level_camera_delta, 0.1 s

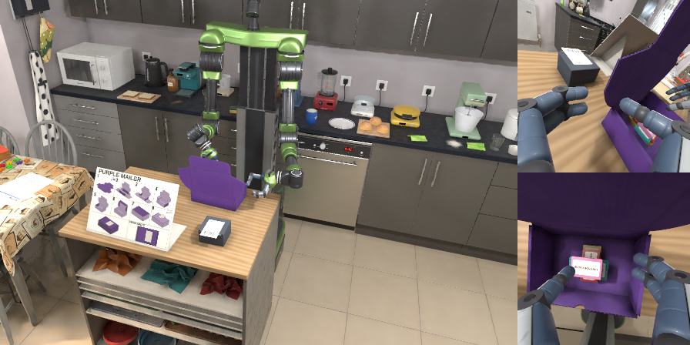R -214 1119 1777, 1 93 -35, -99 7 15, 83, tips 0 -50 145, 12 50 146, -12 49 146. L -7 1098 1638, -85 27 -46, -53 -30 80, 40, tips 0 29 129, 12 -28 131, -12 -28 130. Base. Camera 1249, 2 52 85, 100 -4 0

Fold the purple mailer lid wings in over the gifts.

R450494503461484496501t500499500i500500500m500500500 L499493479486508515501t500500500i500500500m500500500 B500500500
